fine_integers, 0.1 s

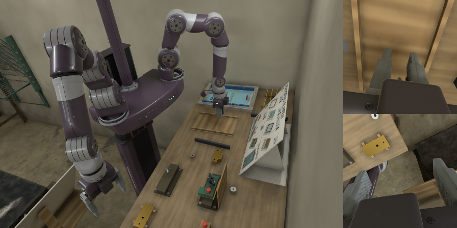R 322 -432 297, 0 0 -100, 0 -100 0, 94. L 239 334 84, -1 0 -100, 25 -97 -1, 25. Base. Camera 822 -565 904, -60 55 -59, 75 65 -15
32224,-43224,29691,31408,0,-42,9400,23907,33424,8422,-31131,-3873,83,2491,0,0,0

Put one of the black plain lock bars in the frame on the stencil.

32219,-43264,29678,31415,0,-22,9400,25554,28827,8498,-31176,-3744,-10,2741,16,-19,-1
